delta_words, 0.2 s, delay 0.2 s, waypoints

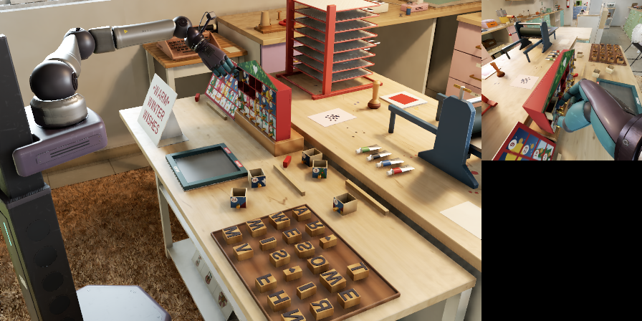R -44 574 1684, 55 79 28, 44 1 -90, 11, tips 15 28 124, 15 64 125, 6 44 74, -10 40 66, -21 39 59. Base. Camera 788, -1 49 87, 100 3 0

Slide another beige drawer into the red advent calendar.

R right 14 up 2 away 6 tipaway 0 close 11t500509498i501491498m501500497r500500498l500501498 B500501500
